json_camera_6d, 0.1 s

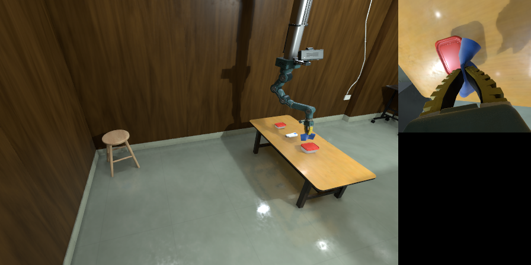R 1086 16 1981, 7 96 26, -23 -24 94, 2. Base. Camera 1212, 0 -85 -53
{"arm": {"position": [1.086, 0.016, 1.981], "rotation": [-0.969, 0.132, -0.208, -0.235, -0.238, 0.942], "gripper": 0.002}, "base": [0.000, 0.000, 0.000]}

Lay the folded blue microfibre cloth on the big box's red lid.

{"arm": {"position": [1.090, 0.044, 1.990], "rotation": [-0.972, 0.124, -0.199, -0.226, -0.265, 0.937], "gripper": 0.002}, "base": [0.000, 0.000, 0.000]}
